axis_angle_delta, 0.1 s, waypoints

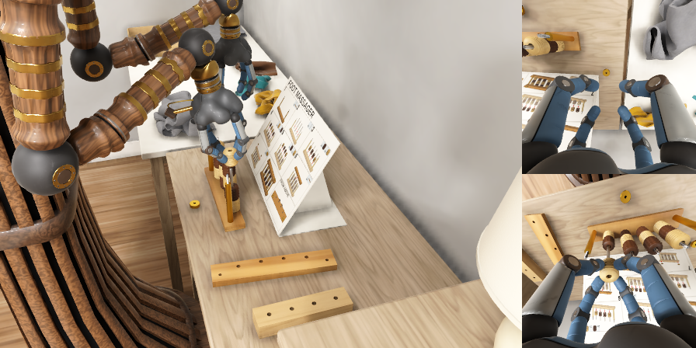R 371 -12 206, 20 -4 -98, 81 57 14, 32, tips 0 -25 179, 26 0 178, 0 26 179, -26 0 179. L 459 322 213, 0 0 -100, -71 71 0, 59, tips 0 39 179, 39 1 179, 0 -39 179, -39 0 179. Base. Camera 176 -1028 836, 22 80 -56, 96 -27 -2

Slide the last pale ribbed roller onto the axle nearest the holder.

right position: 0.0 0.0 -1.5; gripper: 1.7; thumb: 0.0 1.0 -0.5; index: -1.2 0.1 -0.5; middle: 0.0 -1.4 -0.6; ring: 1.4 -0.2 -0.6
left position: -0.1 -0.1 -0.1; rotation: -0.63 0.70 0.33 0.2; gripper: 5.9; thumb: 0.0 0.0 0.0; index: 0.0 0.0 0.0; middle: 0.0 0.0 0.0; ring: 0.0 0.0 0.0
base: 0.0 0.0 0.0
